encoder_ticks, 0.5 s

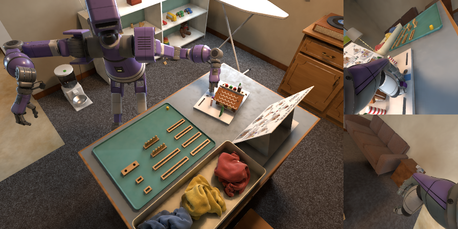R joints 141 86 -105 127 -118 80 -112, 458 -367 1002, 0 0 -100, 90 -43 0, 34, tips 15 22 125, 24 71 126, 6 71 125, -10 40 66. L joints -20 25 85 96 92 -88 -70, 99 590 856, 11 7 -99, -98 19 -9, 8, tips 16 -35 125, 24 -61 126, 7 -56 126, -10 -43 55. Torso joints 397. Base. Camera 1143 317 1816, -65 1 -76, 1 100 -1
3648,3027,858,3490,701,2955,771,34,15,22,125,24,71,126,6,71,125,-10,40,66,1826,2330,3018,3143,3094,1051,1247,8,16,-35,125,24,-61,126,7,-56,126,-10,-43,55,397,0,0,2048

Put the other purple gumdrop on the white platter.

3648,3027,858,3491,701,2955,771,34,15,22,125,24,71,126,6,71,125,-10,40,66,1815,2355,3006,3129,3088,1038,1274,0,17,-45,122,22,-52,123,7,-54,125,-10,-43,56,397,0,0,2048
